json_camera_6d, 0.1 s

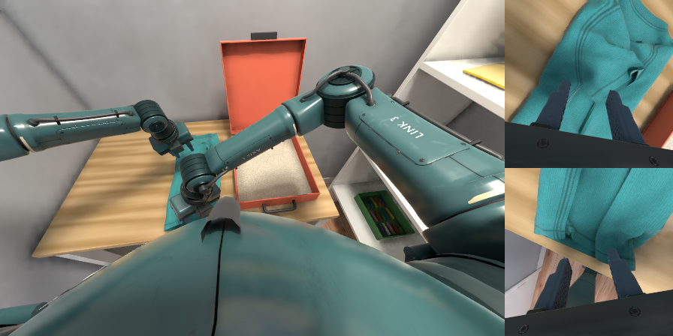R -165 133 488, -28 59 76, 73 -38 57, 44. L -247 -61 607, 0 30 95, 86 -49 16, 44. Base. Camera 535, 0 -60 -80
{"right": {"position": [-0.165, 0.133, 0.488], "rotation": [-0.627, -0.709, 0.324, 0.728, -0.384, 0.568], "gripper": 0.044}, "left": {"position": [-0.247, -0.061, 0.607], "rotation": [-0.517, -0.816, 0.259, 0.856, -0.492, 0.160], "gripper": 0.044}, "base": [0.000, 0.000, 0.000]}

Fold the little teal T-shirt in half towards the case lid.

{"right": {"position": [-0.157, 0.131, 0.489], "rotation": [-0.723, -0.650, 0.233, 0.629, -0.481, 0.611], "gripper": 0.044}, "left": {"position": [-0.260, -0.041, 0.593], "rotation": [-0.653, -0.706, 0.275, 0.757, -0.624, 0.194], "gripper": 0.044}, "base": [0.000, 0.000, 0.000]}
